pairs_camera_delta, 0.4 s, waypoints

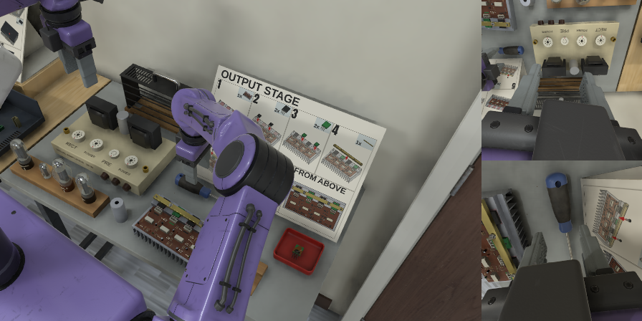R -105 25 1042, -4 64 77, 48 -66 58, 46. L -328 -180 875, -4 65 76, -75 -52 41, 55. Base. Camera 1709, 4 -65 -76

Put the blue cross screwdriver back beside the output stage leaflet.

R: position x=+55 y=+15 z=-88 rotation rx=-0.3 ry=+0.1 rz=+0.0 grip=+14 | L: position x=+1 y=+0 z=+0 rotation rx=+0.0 ry=+0.0 rz=+0.0 | base forward=+0 left=+0 turn_left=+0.0
